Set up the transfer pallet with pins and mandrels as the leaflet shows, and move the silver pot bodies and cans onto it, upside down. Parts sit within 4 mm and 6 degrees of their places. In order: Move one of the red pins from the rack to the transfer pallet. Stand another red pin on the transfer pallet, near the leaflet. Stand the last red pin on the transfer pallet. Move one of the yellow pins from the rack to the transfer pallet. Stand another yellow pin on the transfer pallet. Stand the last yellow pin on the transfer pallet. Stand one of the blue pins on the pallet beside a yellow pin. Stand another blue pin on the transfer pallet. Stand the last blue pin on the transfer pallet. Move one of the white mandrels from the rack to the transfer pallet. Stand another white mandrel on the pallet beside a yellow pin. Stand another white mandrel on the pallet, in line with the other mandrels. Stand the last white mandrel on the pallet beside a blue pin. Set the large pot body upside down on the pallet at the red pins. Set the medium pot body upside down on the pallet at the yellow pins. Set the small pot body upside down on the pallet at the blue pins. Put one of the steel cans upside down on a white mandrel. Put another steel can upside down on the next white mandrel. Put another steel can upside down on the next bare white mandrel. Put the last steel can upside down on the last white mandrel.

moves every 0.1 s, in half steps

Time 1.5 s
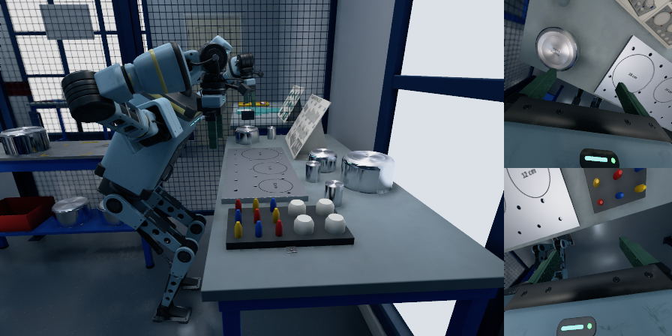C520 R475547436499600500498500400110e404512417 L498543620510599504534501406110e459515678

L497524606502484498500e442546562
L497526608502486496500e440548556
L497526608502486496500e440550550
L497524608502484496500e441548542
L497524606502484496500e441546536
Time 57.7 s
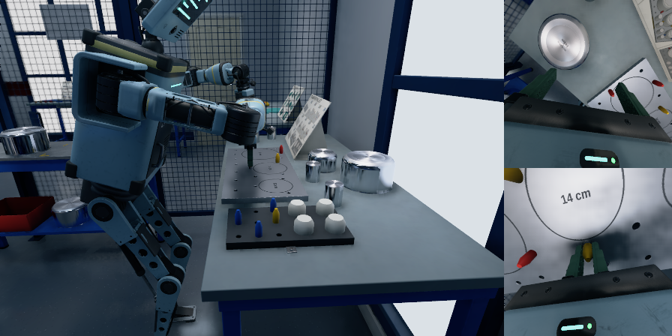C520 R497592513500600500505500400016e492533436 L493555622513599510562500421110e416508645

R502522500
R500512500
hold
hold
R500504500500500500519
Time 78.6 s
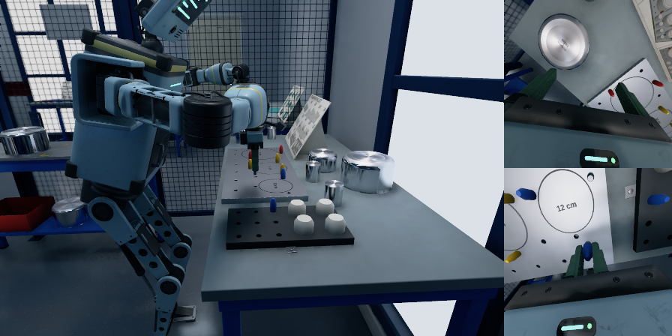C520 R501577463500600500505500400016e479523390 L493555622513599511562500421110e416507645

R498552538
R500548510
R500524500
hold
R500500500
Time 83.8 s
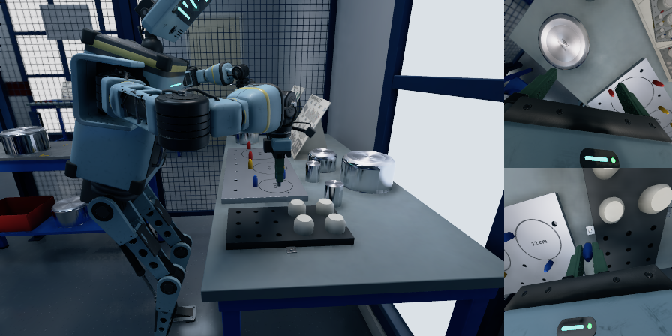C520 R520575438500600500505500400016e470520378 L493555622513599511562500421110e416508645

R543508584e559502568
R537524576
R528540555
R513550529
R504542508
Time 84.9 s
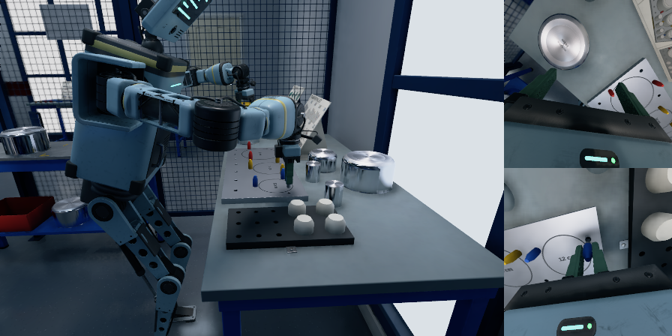C520 R528585454501600500505500400016e481525393 L493555622513599510562500421110e416508645

R504528498
R502532500
R500526502
R500524500
R500522500
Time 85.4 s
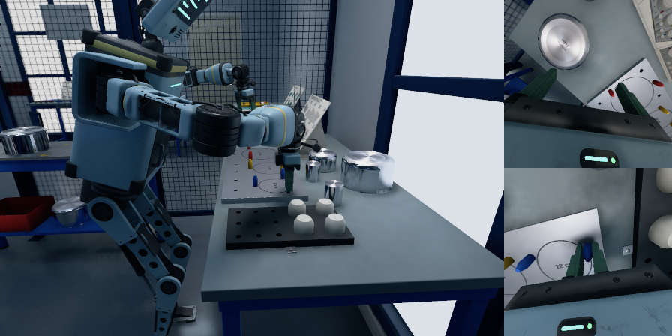C520 R529592454500600500505500400016e481528394 L493555622513599510562500421110e416508645

R500514500
hold
hold
hold
R500506500500500500540
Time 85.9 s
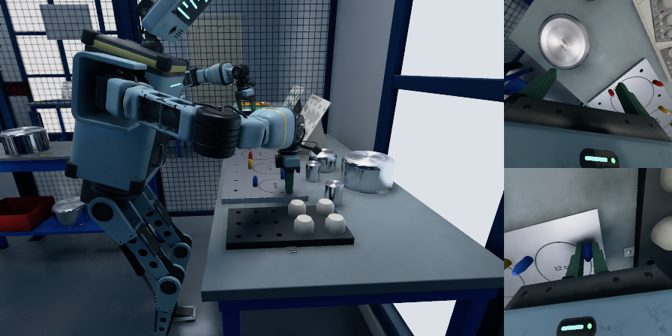C520 R529594454501600500505500400016e481529394 L493555622513599510562500421110e416508645

R500506500500500500540
R500504500500500500540
R502498500500500500533
hold
hold
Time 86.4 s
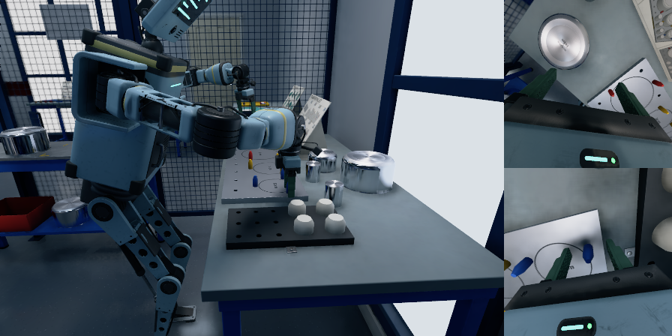C520 R529594454500600500505500400066e481529394 L493555622513599510562500421110e416508645

hold
hold
R500496500
R498470498
R498442494e500468490
R501430472e493460476
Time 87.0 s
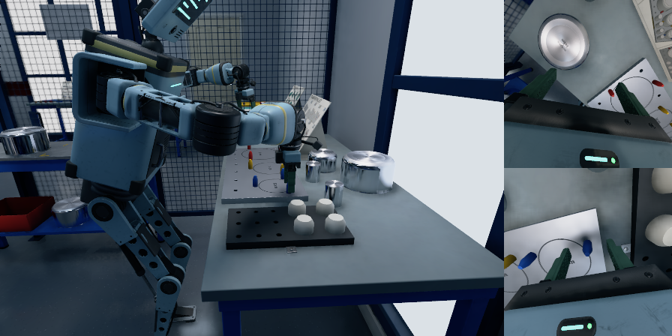C520 R529588454501600500505500400066e481526393 L493555622513599510562500421110e416508645

R502440446
R503464422
R504486410
R504500404
R504508406
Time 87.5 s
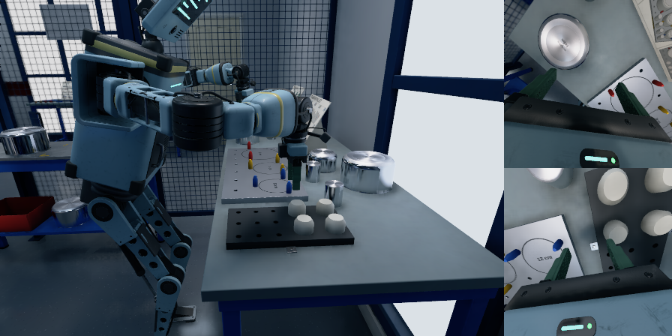C520 R530579433501600500505500400066e473521381 L493555622513599510562500421110e416508645

R503532422
R502554444e479510481
R503562470
R502554490
R500534500
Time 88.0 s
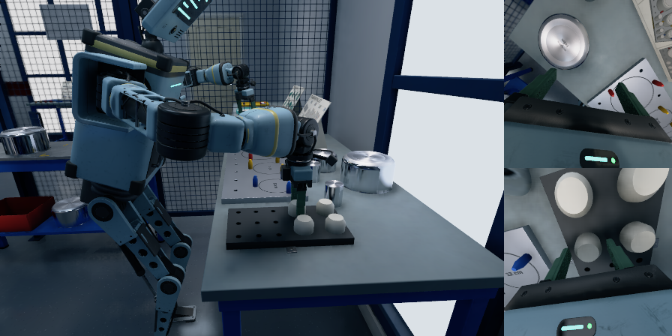C520 R530592421500600500505500400066e468525377 L493555622513599510562500421110e416508645

R500512500
R500502500500500500500
hold
hold
R500500502500500500460
R500500502500500500460
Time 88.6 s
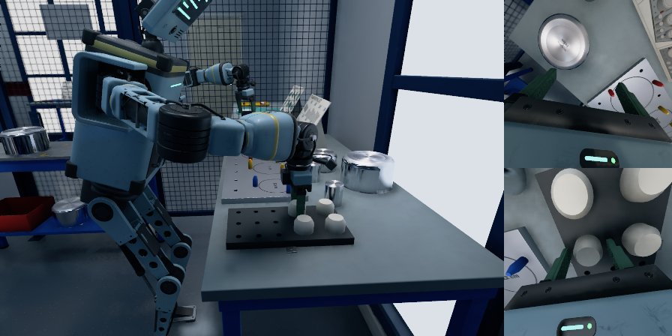C520 R530593421500600500505500400061e468525377 L493555622513599510562500421110e416508645

R500500500500500500460
R500500500500500500460
R500494500500500500490
R500466500500500500490
R498434504500500500490
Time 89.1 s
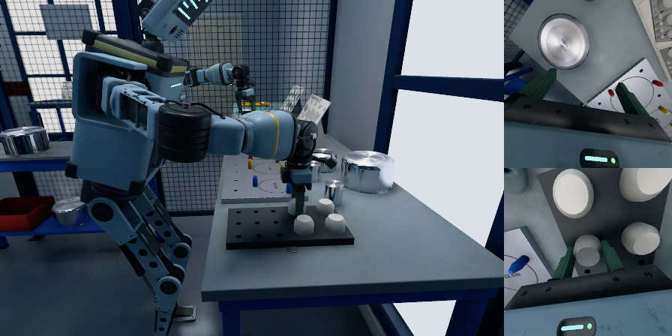C520 R530591421500600500505500400048e468524377 L494555622513599511562500421110e416508645

R489416524
R476420549
R465450577e517480515
R456482594e525490525
R454496604e531502533
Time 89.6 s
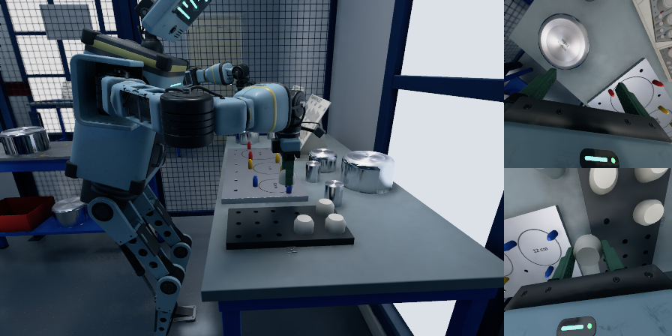C520 R523575436500600500505500400048e471519379 L493555622513599510562500421110e416507645

R454500604e534508539
R454500604e538508546
R454500602e540506552
R452500602e540508560
R452500604e539508568
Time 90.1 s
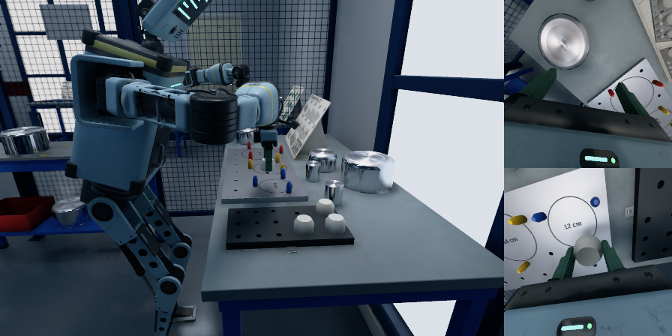C520 R510575464500600500505500400048e482521392 L493555622513599511562500421110e416508645

R454500604e539508574
R454502604e539508580
R452500604e535506585
R452498602
R454498602
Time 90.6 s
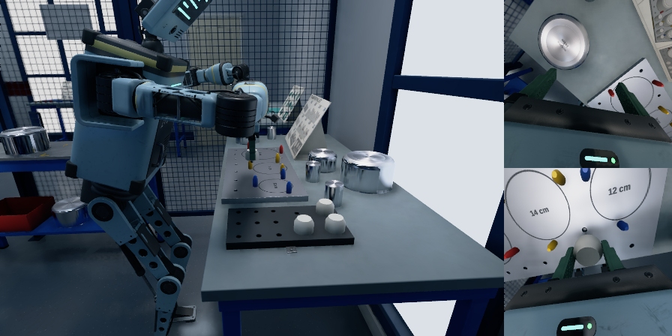C520 R498575492500600500505500400048e491523415 L493554622514599511562500421110e416508645

R454502602
R452500604
R452502602e506500602
R454512600
R460524591
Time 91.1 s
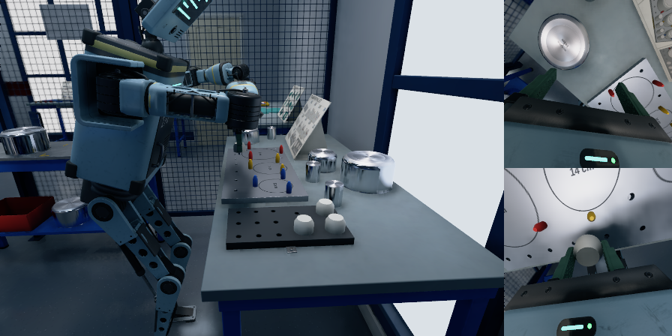C520 R485576520500600499505499400048e494524443 L493555622513599511562500421110e416508645

R474544557
R489554524
R498538504
R502514500
hold
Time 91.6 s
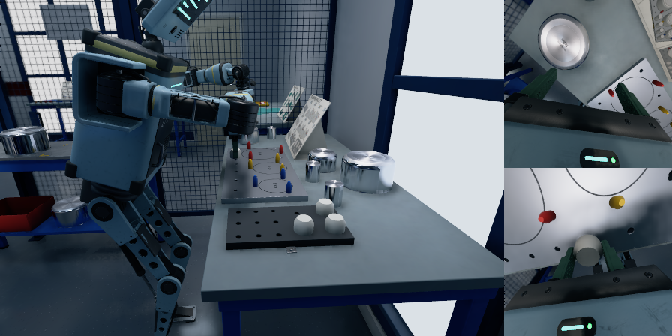C520 R481585527500600500505500400048e492530451 L494555621513599511562500421110e416508645

hold
hold
hold
R500510498
R500520498
R500526500
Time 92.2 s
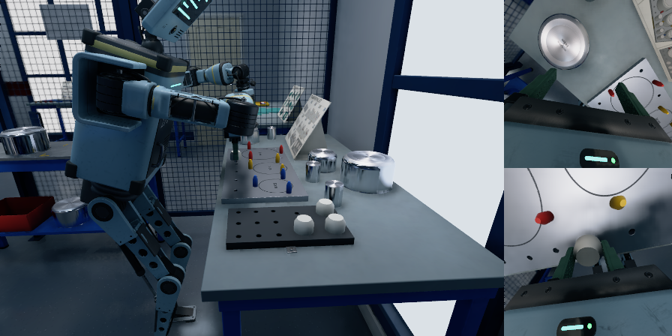C520 R481588527500600500505500400048e492531451 L493555622513599510562500421110e416508645

R500524500
R498524500
R500520500
R500512500
hold
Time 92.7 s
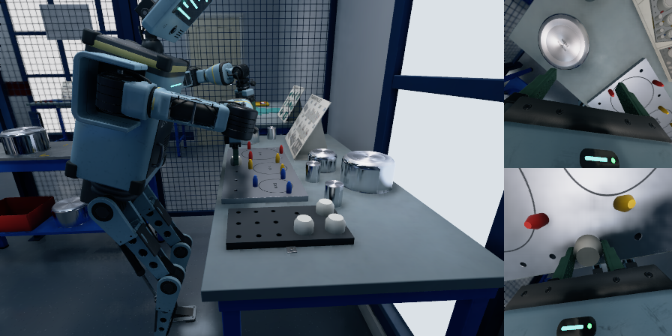C520 R481593527500600500505500400048e491534451 L493555622513599510562500421110e416508645

hold
R500502500500500500518
hold
hold
hold
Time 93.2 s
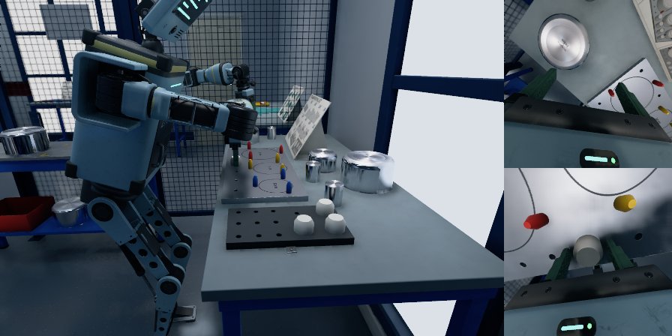C520 R481593527500600500505500400066e491534451 L493555622513599510562500421110e416508645

R500494498
R500464496e506474496
R504434488
R516432461
R527454427
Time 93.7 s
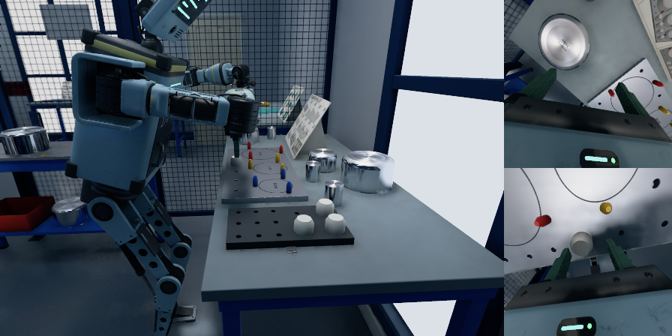C520 R483581521500600500505500400066e493528447 L493555622513599510562500421110e416507645

R536476405
R540492400
R540500398e494490398
R540500398e488488399
R538500399e480490401
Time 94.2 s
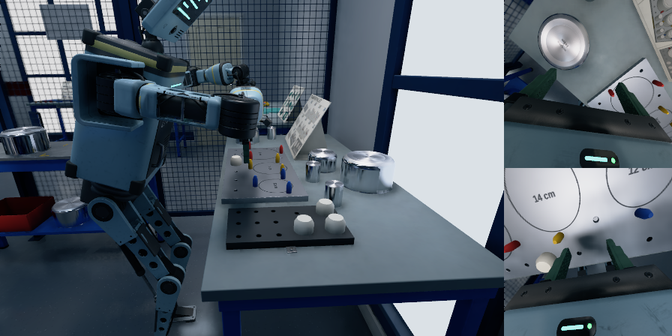C520 R494579494500600500505500400066e492525419 L493555622513599510562500421110e416508645

R540500400
R540500398
R538502397
R540500398
R540500398
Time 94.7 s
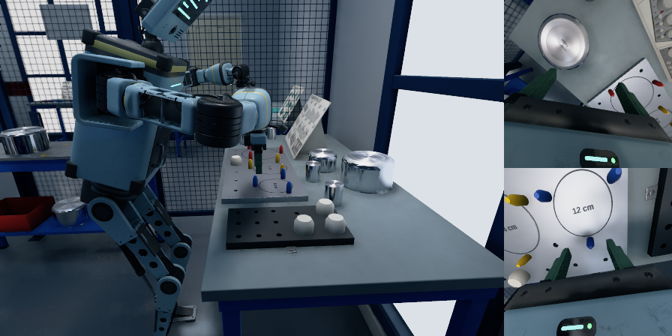C520 R505579466500600501505501400066e483524395 L493555622513599510562500421110e416508645

R538500397e455484430
R538500399e456482438
R540500398
R540500398
R540498398
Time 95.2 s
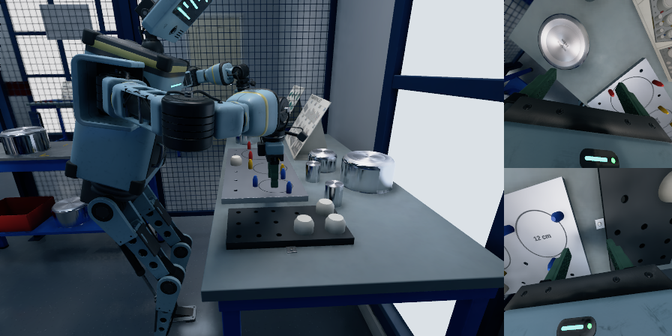C520 R516579439500600501505501400066e470521378 L493555622513599510562500421110e416508645

R538500399
R538500399
R540500398e473488477
R540500398
R538504401
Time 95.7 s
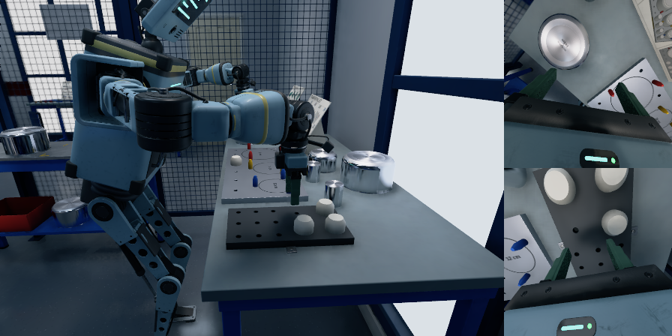C520 R526580411500600501505501400066e462518371 L493555622513599510562500421110e416508645

R534526411
R529546427
R518562459
R507562486
R500540500
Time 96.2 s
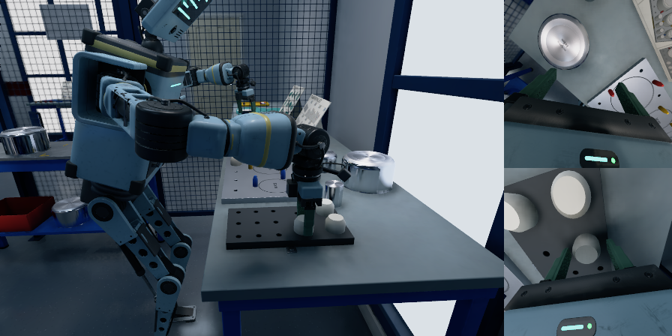C520 R531593399500600501505501400066e461523370 L493555622513599510562500421110e416508645

R500514502
R500502502
hold
hold
hold
R500500500500500500460
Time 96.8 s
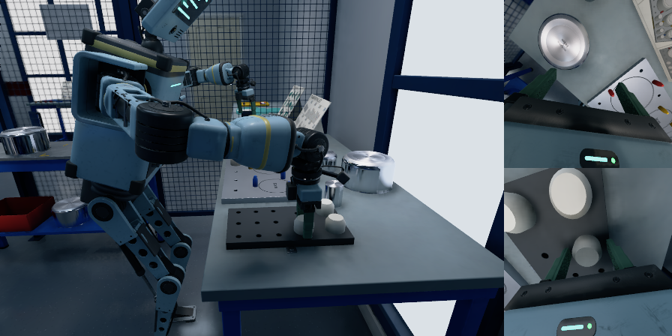C520 R531594399500600500505500400066e461524371 L493555622513599510562500421110e416508645

R500500500500500500460
R500500500500500500460
R500500498500500500460
R500500498500500500490
R500500498500500500490
R500482500500500500490
